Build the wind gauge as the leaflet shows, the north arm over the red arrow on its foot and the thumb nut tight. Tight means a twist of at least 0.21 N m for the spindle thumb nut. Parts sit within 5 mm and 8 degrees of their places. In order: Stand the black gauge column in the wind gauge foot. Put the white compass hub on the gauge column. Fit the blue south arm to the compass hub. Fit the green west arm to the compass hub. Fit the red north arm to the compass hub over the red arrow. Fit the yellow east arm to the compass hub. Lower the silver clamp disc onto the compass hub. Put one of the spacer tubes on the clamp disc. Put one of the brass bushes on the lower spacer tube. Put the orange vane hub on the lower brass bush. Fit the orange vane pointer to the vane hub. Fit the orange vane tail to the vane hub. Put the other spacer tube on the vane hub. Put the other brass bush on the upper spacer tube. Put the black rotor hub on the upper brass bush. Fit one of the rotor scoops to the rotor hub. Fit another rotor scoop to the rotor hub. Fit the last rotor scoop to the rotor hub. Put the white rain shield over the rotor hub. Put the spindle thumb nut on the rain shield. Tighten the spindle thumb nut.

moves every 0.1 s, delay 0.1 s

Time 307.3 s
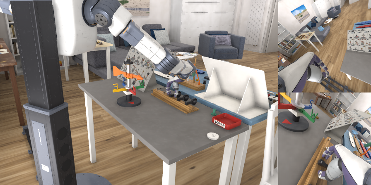C522 R556637595497600498447500585042t515518624i524575625m506575625r490540566l478539559e534563512 L371523650514599498487500401000t515462625i516444626m506456574r490460566l478461559e292495584

Ri500498500
Rt500503500i500496500m500496500
Rt500505500i500495500m500495500
Rt500505500i500495500m500495500
Rt500505500i500495500m500495500
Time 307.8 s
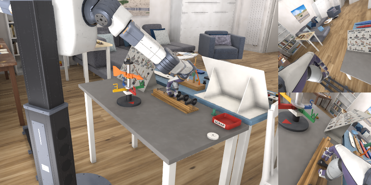C522 R556637595497600498447500585033t515522625i524570625m506570625r490540566l478539559e534563512 L371523650514599498487500401000t515462625i516444626m506456574r490460566l478461559e292495584

Rt500505500i500495500m500495500
Rt500505500i500495500m500495500
Rt500505500i500495500m500495500
Rt500505500i500495500m500495500
Rt500505500i500495500m500495500
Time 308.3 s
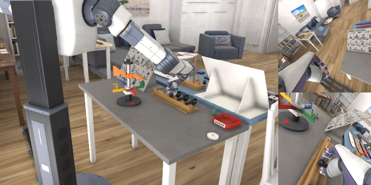C522 R556637595497600498447500585017t515530625i524562626m506562625r490540566l478539559e534563512 L371523650514599498487500401000t515462625i516444626m506456574r490460566l478461559e292495584

Rt500505500i500498500m500495500
Rt500503499i499498499m500499499
Rt501508497i499495498m500497498r500500499l501500499
Rt501513496i499493498m500495497r500500497l501500497
Rt501514495i499492497m500493497
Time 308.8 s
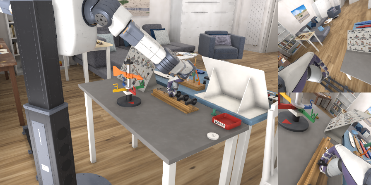C522 R556637595497600498447500585011t515533624i524560626m506558625r490540565l479539559e534563512 L371523650514599498487500401000t515462625i516444626m506456574r490460566l478461559e292495584

Ri498491497r500500497l501500497
Rr500500497l501501498
Rl500501498
Rr500500497l500500498
Rl500500498
R500498500r499501497l500501498
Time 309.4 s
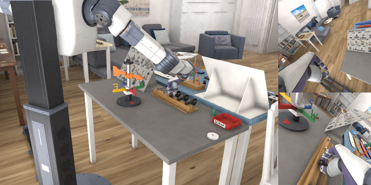C522 R556637595497600498447500585010t515534624i523560625m506558625r491540560l479540554e534563512 L371523650514599498487500401000t515462625i516444626m506456574r490460566l478461559e292495584

R500491500
R500483500e508492492
R500479500r500501499l500501499e508491491
R500482500e506493493
R499489500
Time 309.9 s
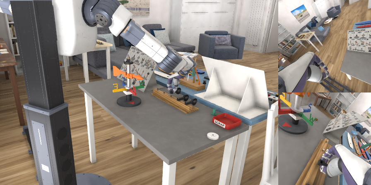C522 R556630596497600498447501585010t515534624i523559625m506558625r490541557l479541552e536561509 L371523650514599498487500401000t515462625i516444626m506456574r490460566l478461559e292495584

R500496500t502514496r500501499
hold
hold
hold
R496487500500499500500
R490474501500498500500
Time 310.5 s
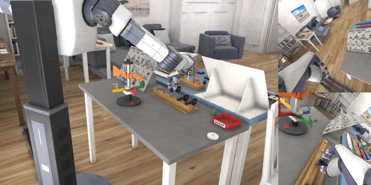C522 R556628596497600498447501585010t515534624i523559625m506558625r490542556l478542551e537560508 L371523650514599498487500401000t515462625i516444626m506456574r490460566l478461559e292495584

R479463502500496500500
R469459503500493500500
R464457503500491500500
R464458504500491500500
R464460504500492501500
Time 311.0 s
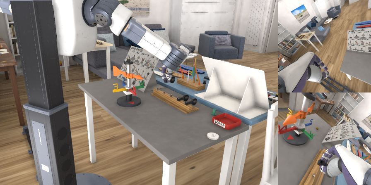C522 R544611597498600498439501580010t515534624i523559625m506558625r490542556l478542551e540555503 L371523650514599498487500401000t515462625i516444626m506456574r490460566l478461559e292495584

R463460504500491501500
R463460503500491501500
R463460504500491500500
R464461503499492500500e504490513
R464460503499491501500
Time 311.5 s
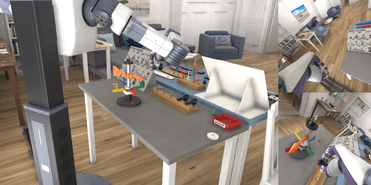C522 R525590598498600498428500569010t515534624i523559625m506558625r490542556l478542551e543552505 L371523650514599498487500401000t515462625i516444626m506456574r490460566l478461559e292495584

R464461503500491501500
R461462503500491501500
R456468503501492500500
R453479503502492500500
R453494502503493500500
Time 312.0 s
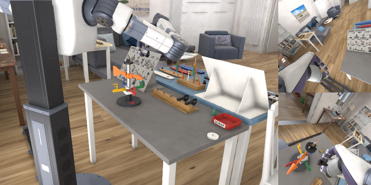C522 R506571600499600498418500558010t515534624i523559625m506558625r490542556l478542551e543548515 L371523650514599498487500401000t515462625i516444626m506456574r490460566l478461559e292495584

R459506502503494500500
R473514501502496500500
R488516501
R498511500
hold
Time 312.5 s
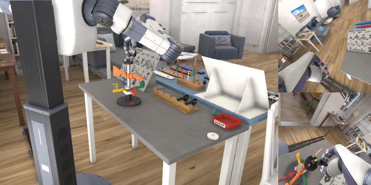C522 R488573601500600501413499550010t515534624i523559625m506558625r490542556l478542551e539552520 L371523650514599498487500401000t515462625i516444626m506456574r490460566l478461559e292495584

hold
R500500500t503514496i499493498m499493497r500501499
hold
hold
hold
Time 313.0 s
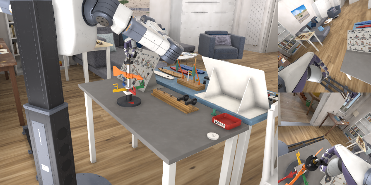C522 R489574601499600501413499550010t515534624i524560626m506558625r490543556l478542551e539553520 L371523650514599498487500401000t515462625i516444626m506456574r490460566l478461559e292495584

R501500500
R502501500
R501501500499500500500
R501501500
R500502500
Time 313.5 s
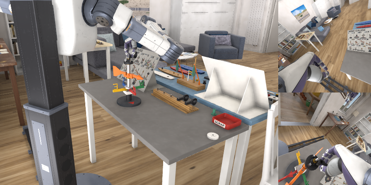C522 R489575601499600501414499550010t516534624i524560626m506558625r490543556l478542551e539553519 L371523650514599498487500401000t515462625i516444626m506456574r490460566l478461559e292495584

R500503500
R500503500t501513496i499492497m500494497
R500503500
hold
hold
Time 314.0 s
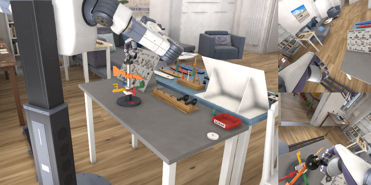C522 R489576601499600500413499550010t515534624i524559625m506558625r490543556l478542551e539553519 L371523650514599498487500401000t515462625i516444626m506456574r490460566l478461559e292495584

hold
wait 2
R501504500
R501507500
R500508500
R500507500
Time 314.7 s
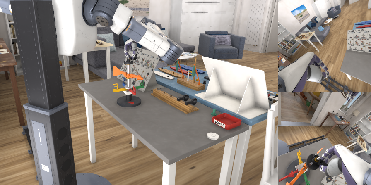C522 R489578601499600500413499550010t515534624i524559625m506558625r490543556l478542551e539554519 L371523650514599498487500401000t515462625i516444626m506456574r490460566l478461559e292495584

hold
hold
hold
Rt501508498i499496499m500496499
Rt500501500i500499500m500499500
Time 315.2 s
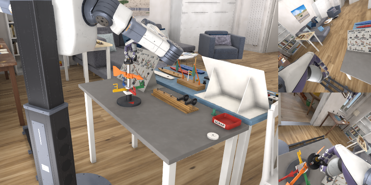C522 R489579601499600500413499550010t515534624i524559625m506558625r490543556l478542551e538554518 L371523650514599498487500401000t515462625i516444626m506456574r490460566l478461559e292495584

Rt500498500i500502500m500502500
Rt500496500i500504500m500504500
Rt500492500i500508500m500510500r500499502l500499501
Rt500493500i500508500m500510500r500498504
Rt500496500i500505500m500506500r500497504l500498505
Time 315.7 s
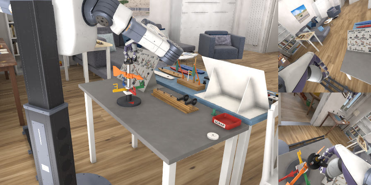C522 R489579601499600500413499550023t515527625i524566626m506565625r490542557l478541552e538555518 L371523650514599498487500401000t515462625i516444626m506456574r490460566l478461559e292495584

Rr500499505
hold
Rr500500503l501500502
R500496500r500500502
R500488501r500500502l500500502
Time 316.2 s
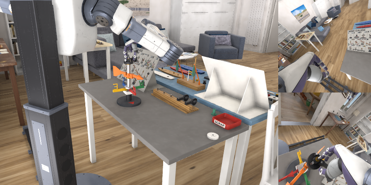C522 R489579601499600500413499550029t515525625i524569625m506569625r490540563l479539557e538555518 L371523650514599498487500401000t515462625i516444626m506456574r490460566l478461559e292495584

R501480503r500500502l500500502
R503476507r500500502
R505478509
R505482508l500500501
R503489505
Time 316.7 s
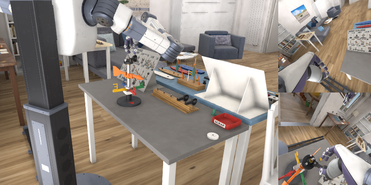C522 R491569603499600500413499550029t515525625i524569625m506569625r490540566l479539559e539551522 L371523650514599498487500401000t515462625i516444626m506456574r490460566l478461559e292495584

hold
hold
R500500500
hold
R502500500t500497500i500503500m500504500
R512500495500501500500
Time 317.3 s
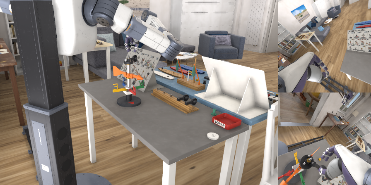C522 R491567604499600500413499550029t515525625i524569626m506569625r490540566l478539560e540550524 L371523650514599498487500401000t515462625i516444626m506456574r490460566l478461559e292495584

R524501488500504500500t500497500m500503500
R536504482500506500500
R545507479500508500500
R548512478499508500500
R548517478499508500500
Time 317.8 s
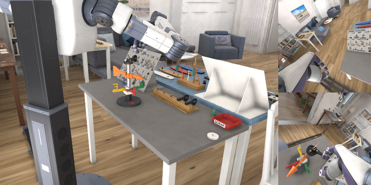C522 R507569597499600501419499558035t515522625i524572626m506572625r490540566l478539560e544548512 L371523650514599498487500401000t515462625i516444626m506456574r490460566l478461559e292495583

R545523479499507500500
R543528480499507500500
R539532482500506500500
R539535483500506500500
R540536483499506500500
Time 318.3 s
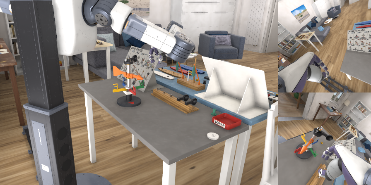C522 R530583587499600500426499567036t515521625i524572626m506572625r490540566l478539560e546545494 L371523650514599498487500401000t515462625i516444626m506456574r490460566l478461559e292495583

R541537482499507500500e499497482
R540536481500507500500
R539536481500507500500
R538535482499506500500
R538535483499506499500
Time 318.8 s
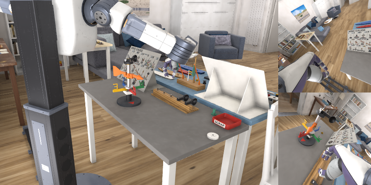C522 R550601577498600499435499576036t515521625i524572626m506572625r490540566l478539560e545545485 L371523650514599498487500401000t515462625i516444626m506456574r490460566l478461559e292495583

R538536483500506499500
R538535483500506500500
R536532483499506500500
R533530485499506500500
R526523489500505499500
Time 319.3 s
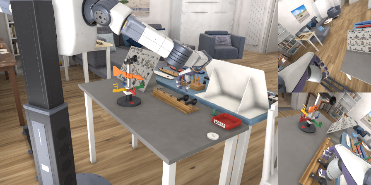C522 R569619568497600498443500582036t515521625i524572626m506572625r490540566l478539560e542550487 L371523650514599498487500401000t515462625i516444626m506456574r490460566l478461559e292495583

R518516493500503499500
R510507496
hold
hold
R500500500
